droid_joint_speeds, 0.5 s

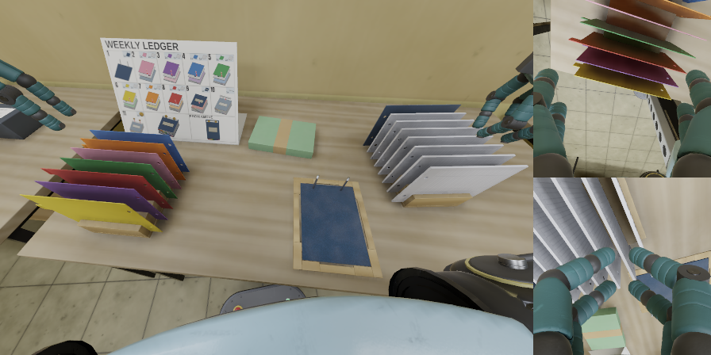R joints 32 125 -16 104 -56 100 35, 313 -476 236, 0 0 -100, -84 54 0, 12, tips 19 -14 130, 19 14 130, -19 14 130, -19 -14 130. L joints -15 130 38 92 -49 103 -64, 415 324 285, 0 0 -100, 0 -100 0, 112, tips 19 66 131, 19 -66 131, -19 -66 131, -19 66 131. Torso joints 605. Base. Camera 124 -13 446, 59 -10 -80, -18 -98 0

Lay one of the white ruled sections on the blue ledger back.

[0.38, 0.00, -0.46, 0.14, -0.15, -0.06, -0.70, 0.85, 0.000, -0.008, 0.005, 0.000, 0.013, 0.005, 0.000, 0.013, 0.005, 0.000, -0.013, 0.005, 0.00, 0.00, 0.00, 0.00, 0.00, 0.00, 0.00, 0.00, 0.000, 0.000, 0.000, 0.000, 0.000, 0.000, 0.000, 0.000, 0.000, 0.000, 0.000, 0.000, 0.000, 0.000, 0.000, 0.000]
